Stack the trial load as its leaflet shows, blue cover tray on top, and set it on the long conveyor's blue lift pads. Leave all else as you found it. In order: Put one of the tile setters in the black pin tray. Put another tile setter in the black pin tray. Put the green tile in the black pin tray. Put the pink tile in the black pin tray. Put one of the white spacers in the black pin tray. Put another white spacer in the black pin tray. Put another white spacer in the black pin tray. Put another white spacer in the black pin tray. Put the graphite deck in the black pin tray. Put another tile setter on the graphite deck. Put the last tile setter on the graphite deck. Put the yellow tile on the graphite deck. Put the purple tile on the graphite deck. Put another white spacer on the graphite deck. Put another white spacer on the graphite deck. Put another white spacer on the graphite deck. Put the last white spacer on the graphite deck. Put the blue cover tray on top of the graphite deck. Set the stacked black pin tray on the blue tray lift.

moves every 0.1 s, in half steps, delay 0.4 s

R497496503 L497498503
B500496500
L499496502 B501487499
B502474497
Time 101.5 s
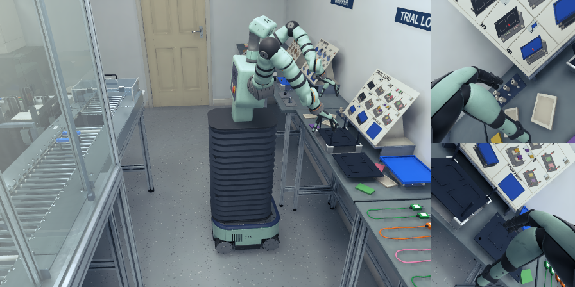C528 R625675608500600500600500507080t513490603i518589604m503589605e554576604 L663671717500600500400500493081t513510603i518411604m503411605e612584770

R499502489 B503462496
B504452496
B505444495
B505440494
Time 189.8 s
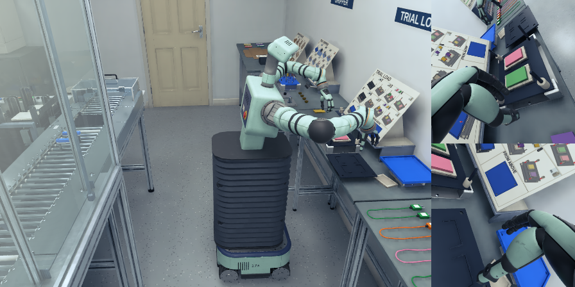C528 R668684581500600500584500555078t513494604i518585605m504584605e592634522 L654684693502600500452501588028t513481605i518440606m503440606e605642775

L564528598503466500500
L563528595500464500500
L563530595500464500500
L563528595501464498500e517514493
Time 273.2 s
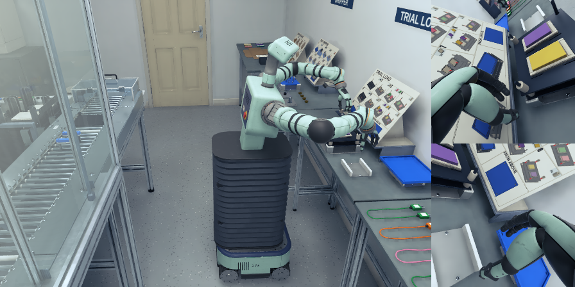C528 R668684581500600500583500555066t513500605i518578605m503578605e592633521 L677683694501600499454501589026t513480605i518442605m503441605e616642767

L559538588500490500500
L563544586501490498500
L566546586503488500500e536528473
L567544585503488500500
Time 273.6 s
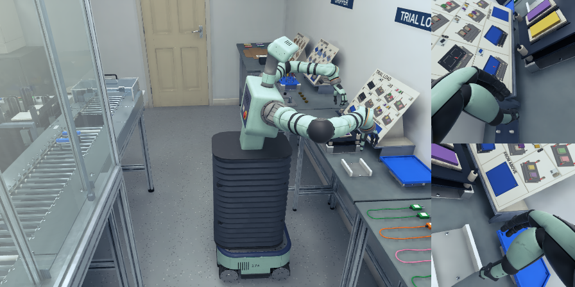C528 R668684581500600500583500555066t513500605i518578605m503578605e592633521 L680686719500600499447501585026t513480605i518442605m503441605e606643775

L564542582504488498500
L561542577503490497500
L551534563503492497500
L534522543503494500500
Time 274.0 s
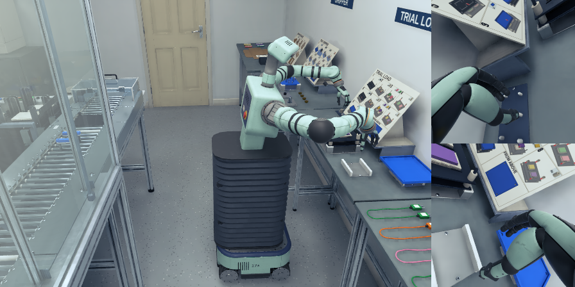C528 R668684581500600500583500555066t513500605i518578605m503578605e592633521 L694696739499600499440501580026t513480605i518442605m503441605e611650771

L517510520503496500500
L505502504
hold
hold
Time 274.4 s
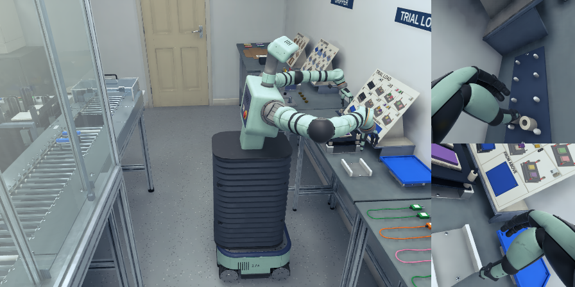C528 R668684581500600500583500555066t513500605i518578605m503578605e592633521 L707705756500600499435501576026t513480605i518442605m503441605e624656759

hold
hold
L495504496
L494512495
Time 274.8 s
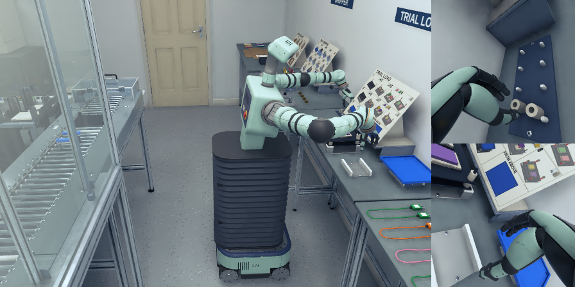C528 R668684581500600500583500555066t513500605i518578605m503578605e592633521 L710707759500600499433500575026t513480605i518442605m503441605e630656750

L493518496
L493520496
L494516498
L494508500e501506496
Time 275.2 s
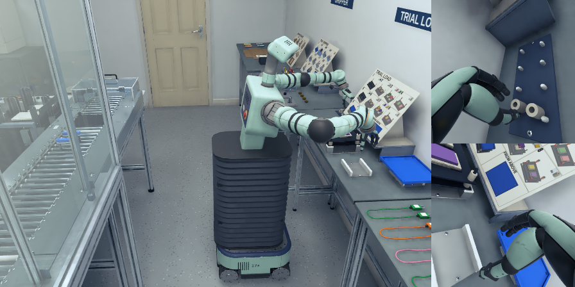C528 R668684581500600500583500555066t513500605i518578605m503578605e592633521 L710707758500600500433500575026t513480605i518442605m503441605e631656749

L494502498e496504505
Le498502499
hold
hold
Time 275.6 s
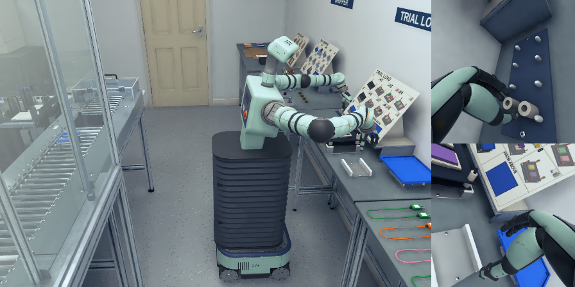C528 R668684581500600500583500555066t513500605i518578605m503578605e592633521 L710712758500600500433500575026t513480605i518442605m503441605e631658747

hold
hold
Lt500494500i500505500m500506500
hold
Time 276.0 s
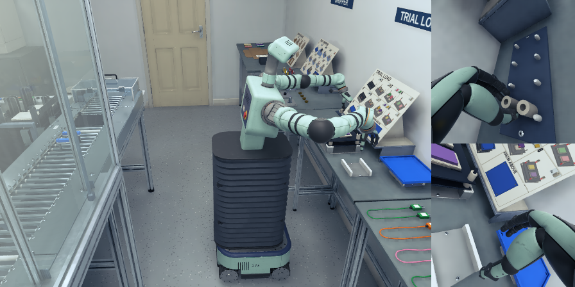C528 R668684581500600500583500555066t513500605i518578605m503578605e592633521 L710713758500600500433500575026t513480605i518442605m503441605e631659748

Lt500494500i500505500
Lt500494500i500505500m500506500
Lt500494500i500505500m500506500
Lt500499500i499500500m500506500
Lt500495498i499503499m500501499
Lt501490497i499506498m500502498
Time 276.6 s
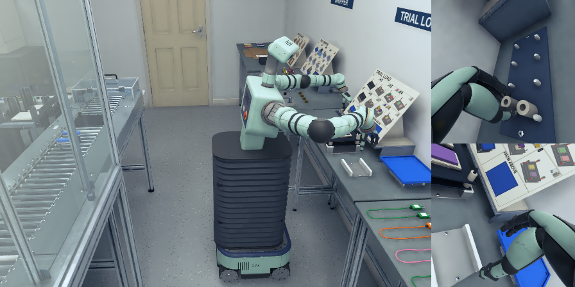C528 R668684581500600500583500555066t513500605i518578605m503578605e592633521 L710713758500600500433500575016t513475605i518446605m503446606e631659748

Lt501487496i500508498
Lm501503498
L494490498m501504499
L494480498m501504498
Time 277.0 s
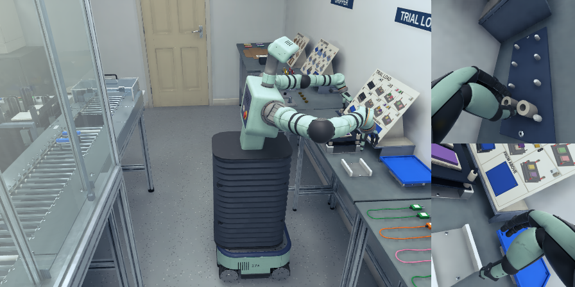C528 R668684581500600500583500555066t513500605i518578605m503578605e592633521 L710713758500600500433500575013t513474605i518447606m503450606e631659748

L491466492i499508497
L482454481500502500500
L463452463500506500500t501488496e444486568
L443456440500510500500t501486495i499509497m500505498
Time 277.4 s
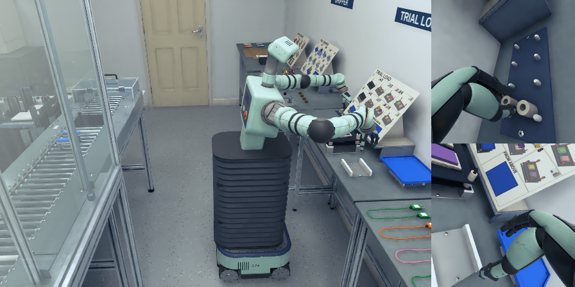C528 R668684581500600500583500555066t513500605i518578605m503578605e592633521 L710712758500600500433500575011t513472605i518448606m503449605e631659749

L432462423498512499500t501485495
L423468412497514500500
L421470408497514500500
L421470408497514503500i499510497
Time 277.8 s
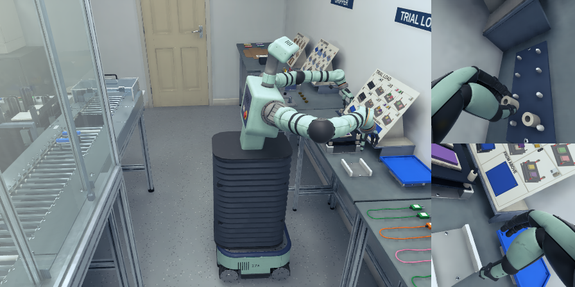C528 R668684581500600500583500555066t513500605i518578605m503578605e592633521 L707704754500600501435499576011t513472605i518448605m504450605e622655761

L421470408497516503500
L423470409497516500500
L423470409497516500500
L423470406497516503500e497476500
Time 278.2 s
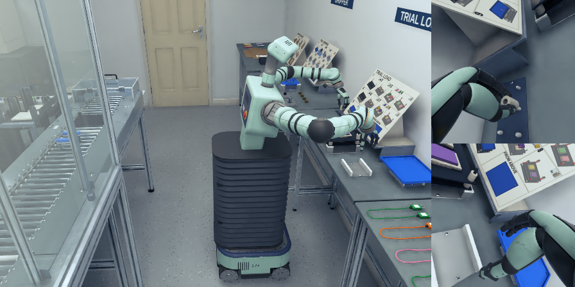C528 R668684581500600500583500555066t513500605i518578605m503578605e592633521 L691697736501600501442499582010t513472605i518448605m503450605e609650773

L423472406497514503500
L421470408499514502500
L421470408499516502500
L423470409499516502500
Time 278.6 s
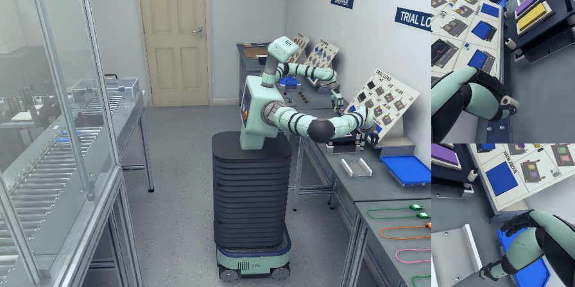C528 R668684581500600500583500555066t513500605i518578605m503578605e592633521 L675691716501600501452500588010t513472605i518448606m503449605e603645776

L427476413499514502500
L435482422499512502500
L449490443497510500500
L469498465497506500500
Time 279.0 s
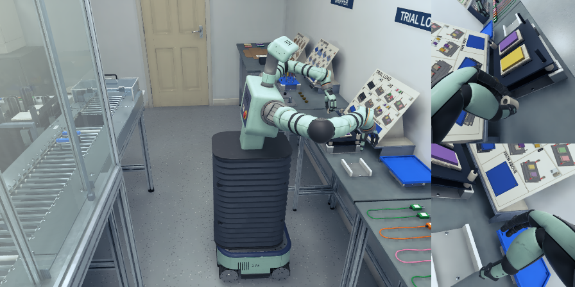C528 R668684581500600500583500555066t513500605i518578605m503578605e592633522 L658686695501600501462499592010t513472605i518449606m503449605e605640774

L485502484
hold
hold
hold
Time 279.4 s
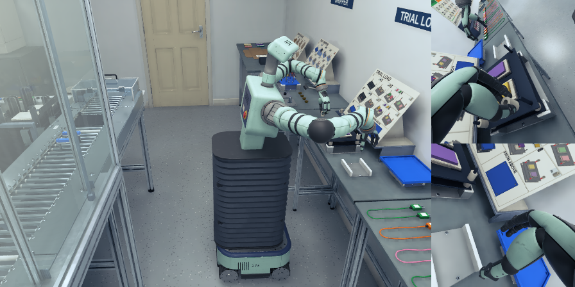C528 R668684581500600500583500555066t513500605i518578605m503578605e592633522 L644682679501600501470499595010t513472605i518449605m503449605e612639770

L497496500
hold
L499500502
L499502502497502500500
L499506502
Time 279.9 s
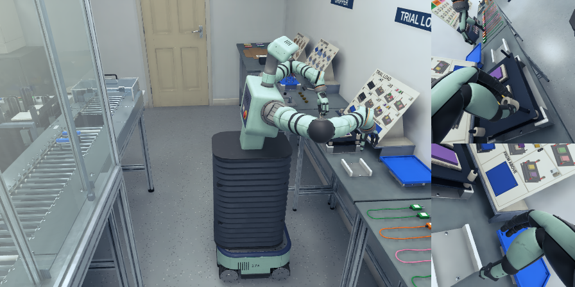C528 R668684581500600500583500555066t513500605i518578605m503578605e592633522 L643683677500600500471500596010t513472605i518449605m503449605e614640769

L499512502498500499500
L497518500
L497524500
L497534500
L497538500
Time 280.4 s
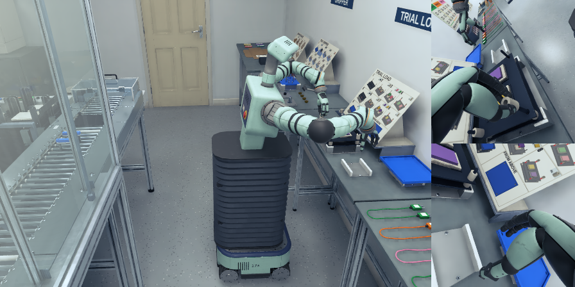C528 R668684581500600500583500555066t513500605i518578605m503578605e592633522 L643684677500600499472501596010t513472605i518449605m503449605e613641769

L499528502
L499514502
hold
L497498500
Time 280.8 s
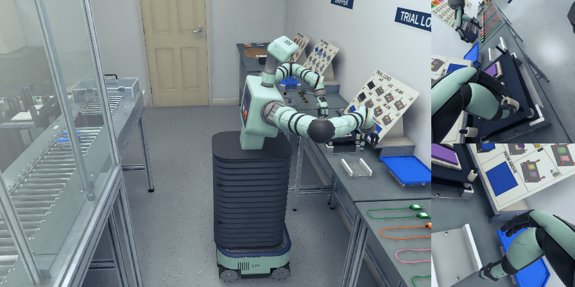C528 R668684581500600500583500555066t513500605i518578605m503578605e592633522 L643690677501600499472501596010t513472605i518450605m503449605e614644769

L497498500
hold
hold
hold
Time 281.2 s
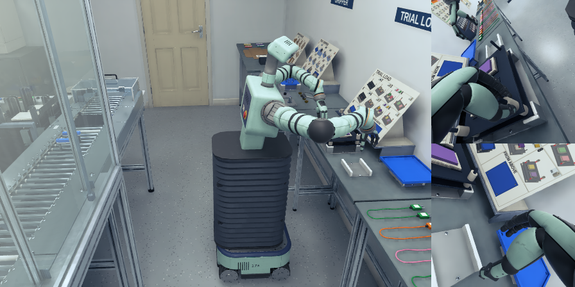C528 R668684581500600500583500555066t513500605i518578605m503578605e592633522 L643695677501600499472501596010t513472605i518450605m503449605e614647769

hold
L498498499
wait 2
Lt501489497i499506498m500505499
Lt500496499i500502499m500502499
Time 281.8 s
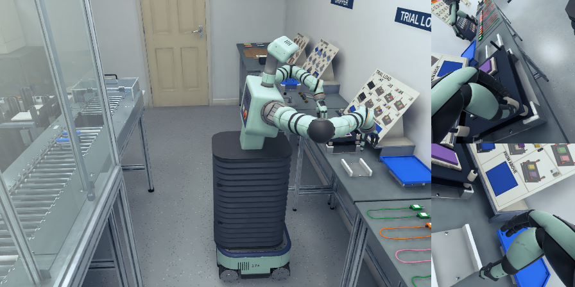C528 R668684581500600500583500555066t513500605i518578605m503578605e592633522 L643695677501600499471501596010t513472605i518450605m503449605e614647769

Lt500501500i500499500m500499500
Lt500501500i500499500m500498500
Lt500501500i500498500m500497500
Lt500502500i500497500m500497500
Lt500506500i500494500m500494500
Lt500509499i500493500m501494500
L497498500t500506499i499494500
Lt500503500
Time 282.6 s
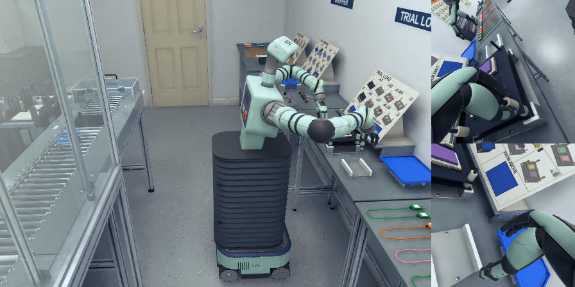C528 R668684581500600500583500555066t513500605i518578605m503578605e592633522 L643695677501600499472501596015t513474605i518448605m503447605e614647769

hold
Lt500499500
hold
hold
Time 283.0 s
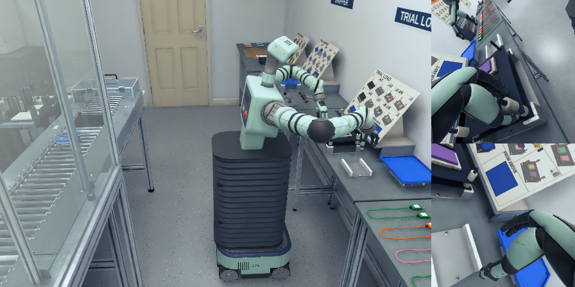C528 R668684581500600500583500555066t513500605i518578605m503578605e592633522 L643695676501600499472501596028t512482604i518441605m504441605e614647769

L499496502
L499488502
L499476502
L499460504498498499500
L504450511500496500500
L518460529500488500500
L535480549500478500500
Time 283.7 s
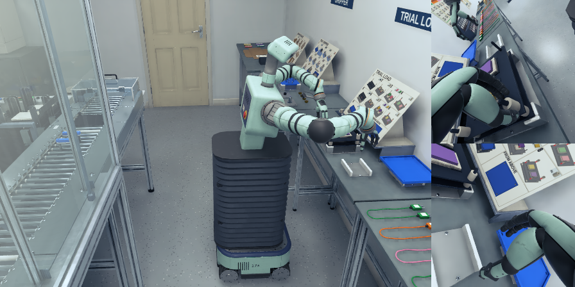C528 R668684581500600500583500555066t513500605i518578605m503578605e592633522 L643693677501600499471501596028t513481604i518440605m504440605e614647769

L550502573500466500500
L561518588500460500500
L565524593500458500500
L566524595502456501500
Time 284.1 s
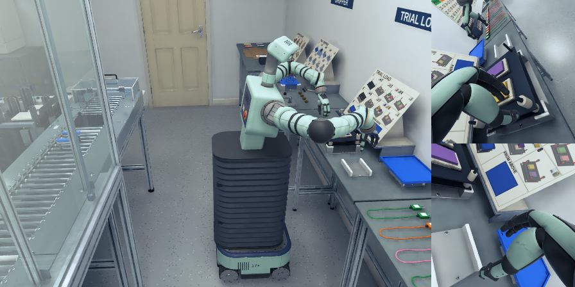C528 R668684581500600500583500555066t513500605i518578605m503578605e592633522 L646685681501600498465502594028t512481604i518440605m504440605e611641771

L566526595502456501500
L566526595503456500500
L566526595501456498500
L568526596501456498500
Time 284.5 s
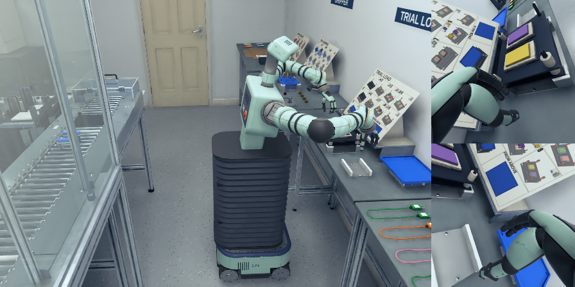C528 R668684581500600500583500555066t513500605i518578605m503578605e592633522 L660689700500600498438502579028t512481604i518440605m504440605e602640776

L568526596503456500500
L567526593503456500500e517510493
L567526593501456498500
L566524592501458498500
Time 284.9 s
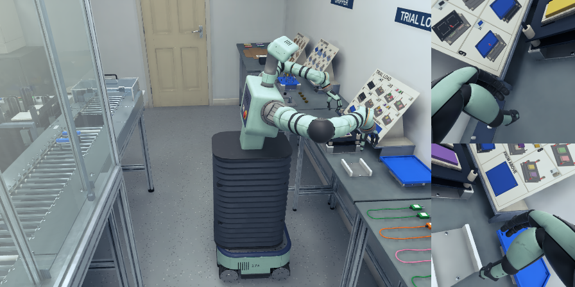C528 R668684581500600500583500555066t513500605i518578605m503578605e592633522 L675695721500600499416501554028t512481604i518440605m504440605e598641779

L563524589503458500500
L557522581504462498500
L541516560504472498500
L527510536501482498500
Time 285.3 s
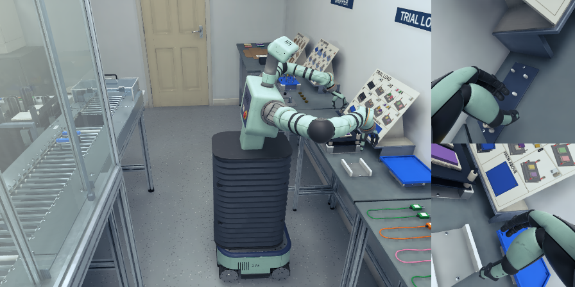C528 R668684581500600500583500555066t513500605i518578605m503578605e592633522 L690702742499600499403500524028t512481604i518440605m504440605e600644777

L512504516501490498500
hold
L498496499
hold
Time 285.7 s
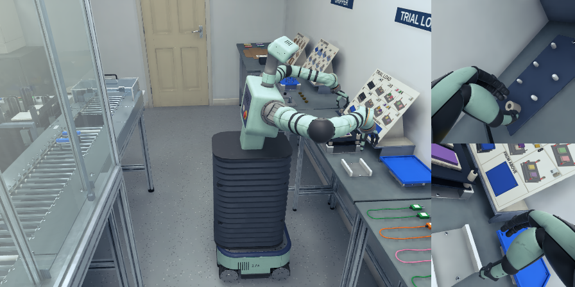C528 R668684581500600500583500555066t513500605i518578605m503578605e592633521 L701706758499600499400499500028t512481604i518440605m504440605e607648774

hold
hold
hold
L498496499
hold
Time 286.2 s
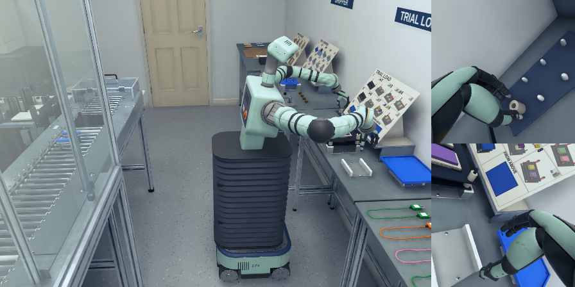C528 R668684581500600500583500555066t513500605i518578605m503578605e592633521 L702707759499600500400499497028t512481604i518440605m504440605e608649773

hold
L498504499
L498512499
L497520500
L497522500
L497516500
L497508500
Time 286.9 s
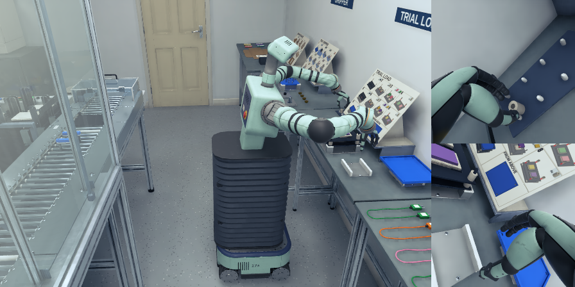C528 R668684581500600500583500555066t513500605i518578605m503578605e592633521 L703708759500600500400500497028t512481604i518440605m504440605e608649773

hold
hold
hold
Lt500495500i500505500m500505500
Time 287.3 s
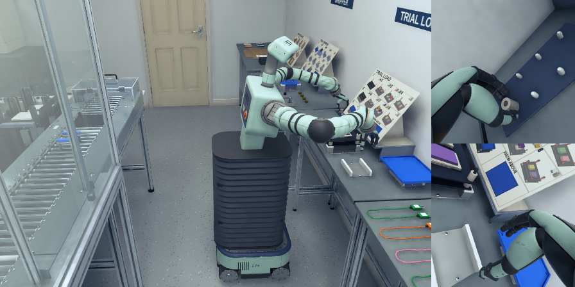C528 R668684581500600500583500555066t513500605i518578605m503578605e592633521 L703712759499600500400499497028t512481604i518440605m504440605e608652773

hold
Li500505500m500505500
Lt500496500i500505500m500506500
Lt500497500i500505500m500506500
Lt500497500i500505500m500506500
Lt500501500i500506500m500501499
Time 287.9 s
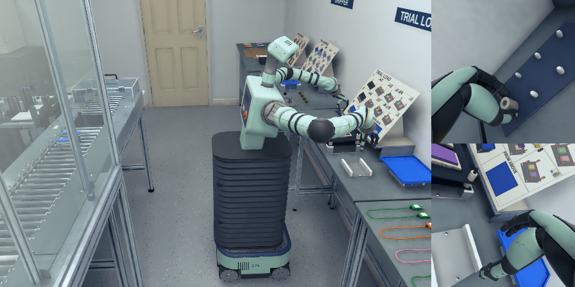C528 R668684581500600500583500555066t513500605i518578605m503578605e592633521 L702713759500600500400500497022t513478604i517443605m504444606e609652773

Li500506500
Lt500497499i500502499m500503498
Lt501491498i500503498m500505499
Lt501490498
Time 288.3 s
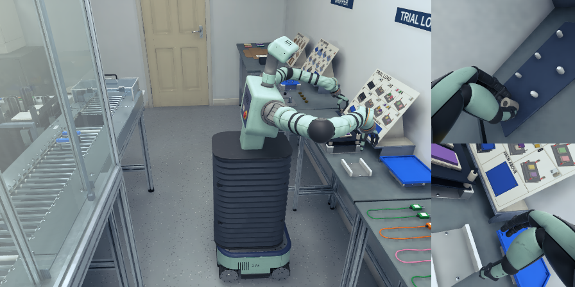C528 R668684581500600500583500555066t513500605i518578605m503578605e592633521 L703712759500600500400500497014t513475605i517449606m504448606e609652773

Lt501490497i500504498
L495494496i500505498m500505498
L489486488500502500500
L475474471500504500500m500506498
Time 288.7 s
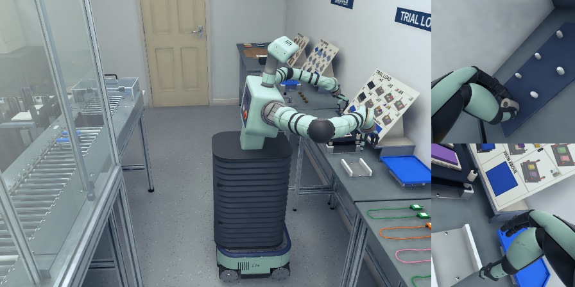C528 R668684581500600500583500555066t513500605i518578605m503578605e592633521 L703712759500600500400500497012t513475604i518451605m504449605e609652773

L458464448500508500500t500491498
L443458429498510499500
L433454415500512500500t500489497i499506498
L431454408499512502500t500487496i499507498m501506497
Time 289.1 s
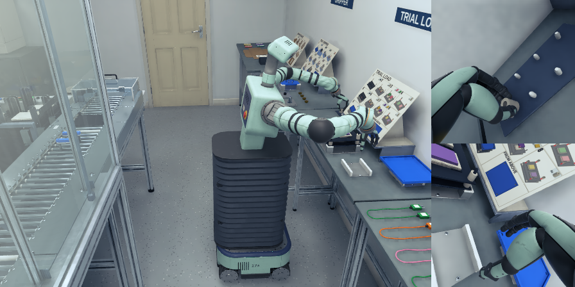C528 R668684581500600500583500555066t513500605i518578605m503578605e592633521 L702712758499600500400499497011t513473604i518451605m503449606e608651773

L431456406499512502500
L434460403499514502500e498476499
L439466399499514502500
L446470395499514502500
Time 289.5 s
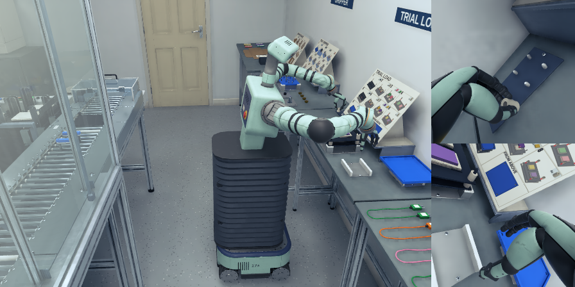C528 R668684581500600500583500555066t513500605i518578605m503578605e592633521 L690703743501600501400500504011t513474604i518451605m503450606e602645777

L454474388499514502500
L458478387499512502500
L459480385499512502500
L458478384499514502500
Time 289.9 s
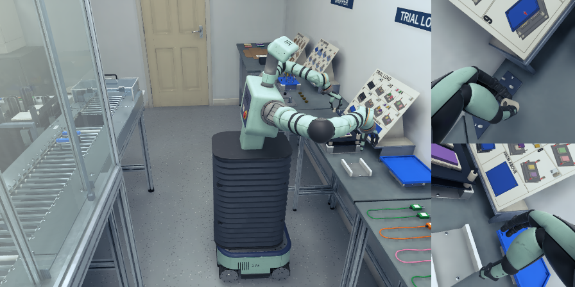C528 R668684581500600500583500555066t513500605i518578605m503578605e592633522 L677695722501600501401501514010t513473604i518452605m504450606e600640777

L458478387499514502500
L458480387499514502500e570490428
L458480387500512500500
L458480390500512500500
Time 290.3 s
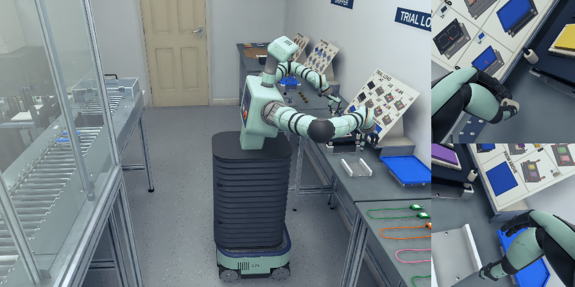C528 R668684581500600500583500555066t513500605i518578605m503578605e592633522 L667691697500600500403500523010t513473604i518452605m504450606e612641770

L460478388499514502500
L460478388497514500500
L458480390498512499500
L460484396500512500500
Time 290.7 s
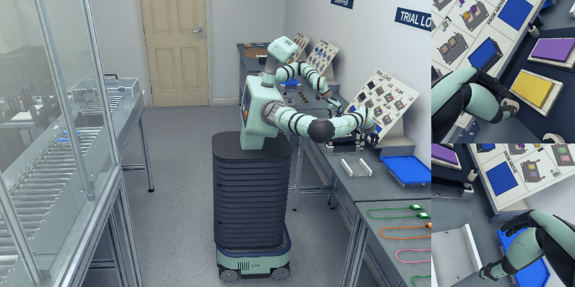C528 R668684581500600500583500555066t513500605i518578605m503578605e592633522 L659687672500600500405500533010t513473604i518452605m504450606e628639754

L464488408497512500500
L474494432497508500500
L485502463497504500500
L492504485
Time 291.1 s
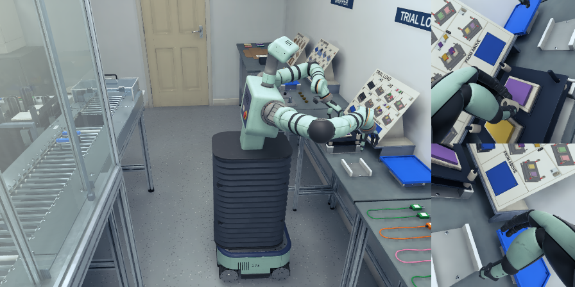C528 R668684581500600500583500555066t513500605i518578605m503578605e592633522 L650683647500600501409500542010t513473604i518452605m504450606e638634730

L497500497498502499500t500489497i499506498
Lt500491497i500504498m500505498
hold
hold
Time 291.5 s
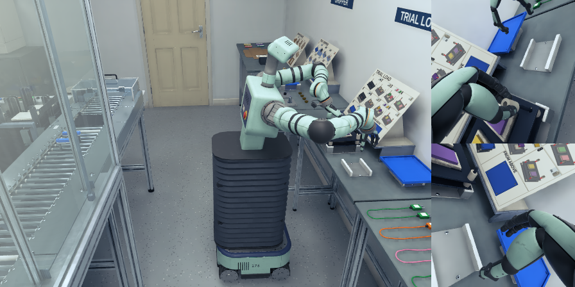C528 R668684581500600500583500555066t513500605i518578605m503578605e592633522 L644682631499600500412499547010t513473604i518452605m504450606e641632715

hold
hold
L496496505
hold
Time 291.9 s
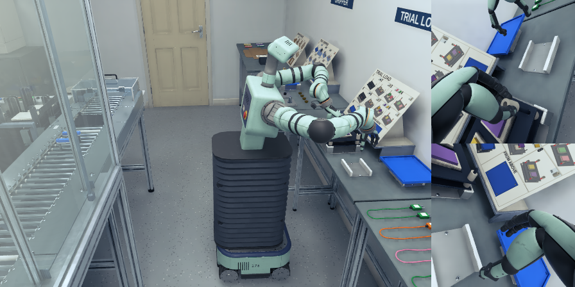C528 R668684581500600500583500555066t513500605i518578605m503578605e592633522 L644683630500600500412500548011t513474604i518451605m504450606e641633714

hold
L497498503
hold
hold
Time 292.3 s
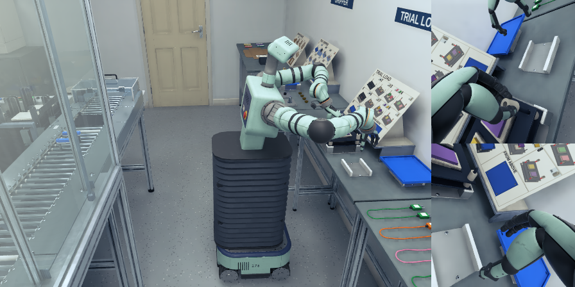C528 R668684581500600500583500555066t513500605i518578605m503578605e592633522 L644683630500600500412500548011t513474604i518451605m504450606e641633714

L499498502504500498500
L498500499507500498500
L497506497508500497500
L497510497507500495500
L497516500
L497524503
